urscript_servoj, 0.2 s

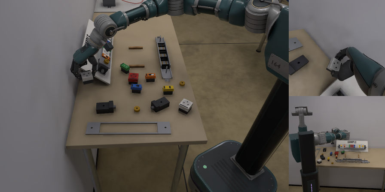R joints 68 70 -74 74 -105 48 -165, 615 -481 114, 1 0 -100, 99 -14 1, 38, tips 15 21 124, 24 74 125, 7 74 125, -9 40 59, -21 40 53. Torso joints 638. Base. Camera 790 294 744, -36 -61 -70, -87 49 2
servoj([1.1954, 1.2221, -1.2836, 1.2989, -1.8409, 0.8338, -2.8719])
rq_move(153)
set_thumb([0.015, 0.021, 0.124])
set_index([0.024, 0.074, 0.125])
set_middle([0.007, 0.074, 0.125])
set_ring([-0.009, 0.040, 0.059])
set_little([-0.021, 0.040, 0.053])
set_torso([0.638])
set_base([0.000, 0.000, 0.0000])

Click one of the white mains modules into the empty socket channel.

servoj([1.2369, 1.2660, -1.2693, 1.3767, -1.8844, 0.9186, -2.7802])
rq_move(193)
set_thumb([0.018, 0.052, 0.114])
set_index([0.022, 0.058, 0.121])
set_middle([0.005, 0.058, 0.120])
set_ring([-0.010, 0.040, 0.058])
set_little([-0.021, 0.041, 0.052])
set_base([0.000, 0.000, -0.0001])
